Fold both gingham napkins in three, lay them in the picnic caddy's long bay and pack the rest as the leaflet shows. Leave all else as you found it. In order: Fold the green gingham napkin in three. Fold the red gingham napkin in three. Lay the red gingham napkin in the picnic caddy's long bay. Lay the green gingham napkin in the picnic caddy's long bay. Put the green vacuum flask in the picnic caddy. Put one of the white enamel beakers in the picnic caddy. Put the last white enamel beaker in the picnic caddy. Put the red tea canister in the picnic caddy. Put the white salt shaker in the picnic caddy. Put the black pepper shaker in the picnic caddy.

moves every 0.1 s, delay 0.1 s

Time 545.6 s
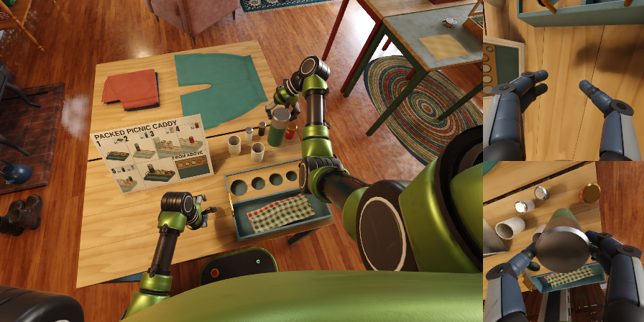C562 R541681396500600500600500502066t500457645i512540647m488540647e554640312 L463722313511587548525545414048t500533646i512469647m488468647e442654215

R511477478500503500500
R508466461500505500500
R497462447500506500500
R477463440500507500500
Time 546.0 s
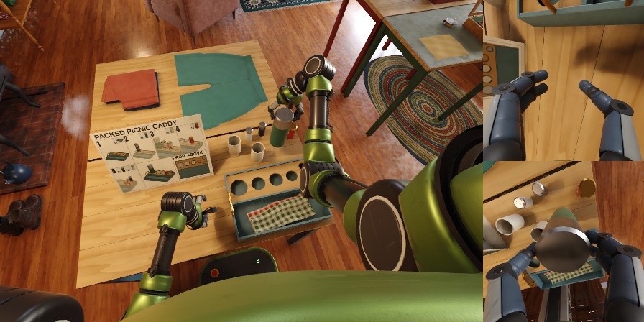C562 R544675389500600500600500499066t500457645i512540647m488540647e555644304 L463722313511587548525545414048t500533646i512469647m488468647e442654215

R459469438500507500500
R446474438499507500500
R440479439499507500500
R438487438499508500500
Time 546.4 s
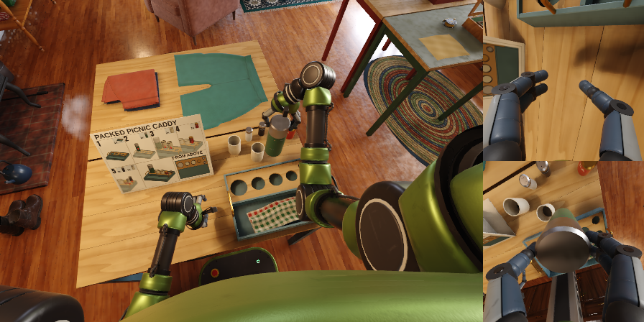C562 R532665371501600501600500491066t500457645i512540647m488540647e550651291 L463722313511587549525545414048t500533646i512469647m488468647e442654216

R438497437499508501500
R440512438499508501500
R443524440500507501500
R450533445500506501500
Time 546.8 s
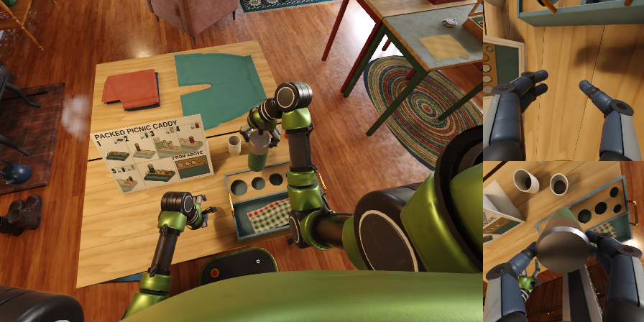C562 R512666351501600500598499482066t500457645i512540647m488540647e548655274 L463722313511587548525545414048t500533646i512469647m488468647e442654216

R458537452500505501500
R471536467500504501500
R483532481
R493521492
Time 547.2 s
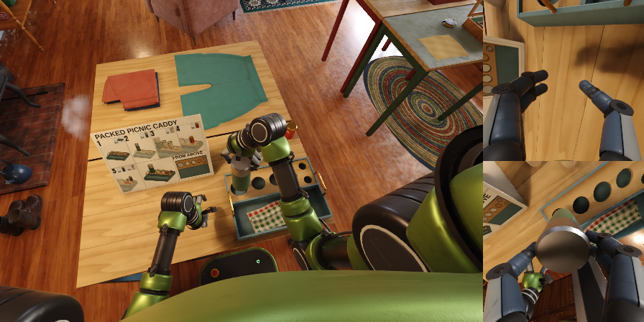C562 R499678338500600500597500477066t500457645i512540647m488540647e551656262 L463722313511587549525545414048t500533646i512469647m488468647e442654216

hold
hold
hold
hold
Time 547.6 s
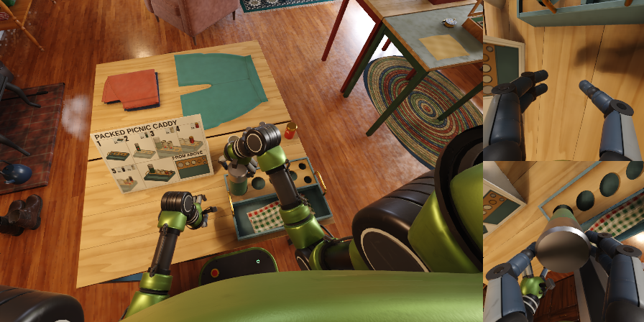C562 R498682337500600500597500476066t500457645i512540647m488540647e552656260 L463722313511587548525545414048t500533646i512469647m488468647e442654216

hold
R501501502
R502503505
R502506505
R502507503
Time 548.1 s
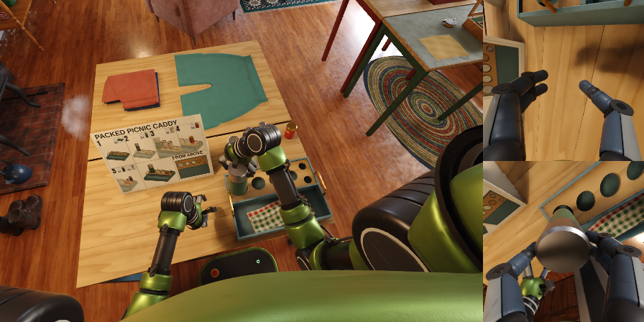C562 R499683338500600500597500476066t500457645i512540647m488540647e552656261 L463722313511587549525545414048t500533646i512469647m488468647e442654216

R501509500
R501510499
R500514499
R500517500
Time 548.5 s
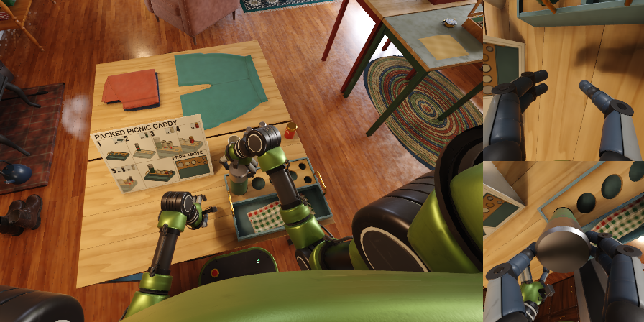C562 R499686338500600500597500476066t500457645i512540647m488540647e552656260 L463722313511587549525545414048t500533646i512469647m488468647e442654216

R500519500
R500519500
R500513500
hold
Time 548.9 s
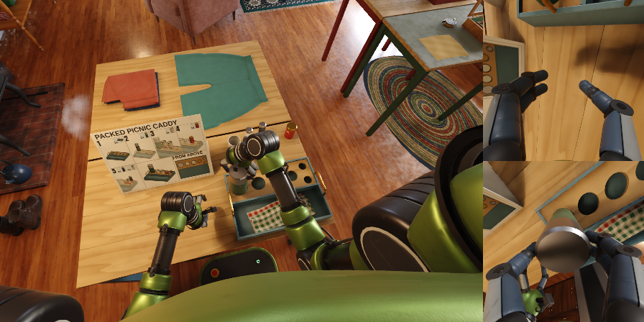C562 R499693339500600500597500476066t500457645i512540647m488540647e552656259 L463722313511587548525545414048t500533646i512469647m488468647e442654216

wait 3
R500499499t500512499i500490499m500490499
Rt500501500i500499500m500499500
R500498498t500499500i500501500m500501500
Rt500498500i500503500m500503500
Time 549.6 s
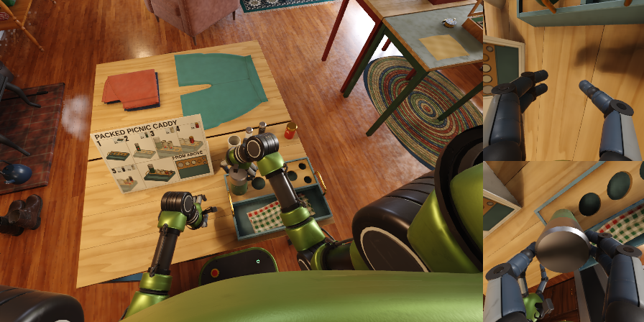C562 R499694339500600500597500476069t500455645i512540647m488541647e553656259 L463722313511587549525545414048t500533646i512469647m488468647e442654216

Rt500497500i500504500m500504500
Rt500495500i500507500m500507500
Rt500495500
Rt500498500
